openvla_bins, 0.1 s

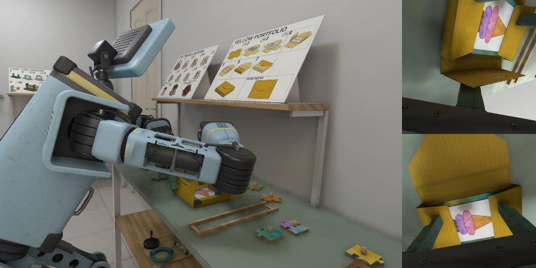R 30 193 899, -2 99 17, 53 15 -84, 100. L -97 190 873, 28 89 -36, 45 -45 -77, 0. Base. Camera 355, 3 -99 -15

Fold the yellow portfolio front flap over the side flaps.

128 128 128 128 128 128 231 131 125 129 128 128 128 0 128 128 128
